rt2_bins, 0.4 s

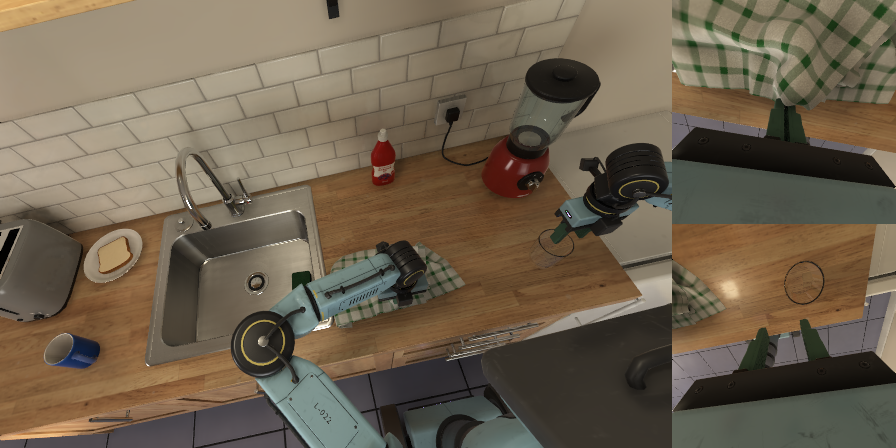R 397 -222 1121, 1 0 -100, 1 -100 0, 44. L 383 156 983, -1 2 -100, 0 -100 -2, 3. Camera 145 257 1773, 53 1 -85, -18 -98 -13

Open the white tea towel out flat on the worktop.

0 130 177 99 128 128 138 153 127 145 140 128 128 128 242
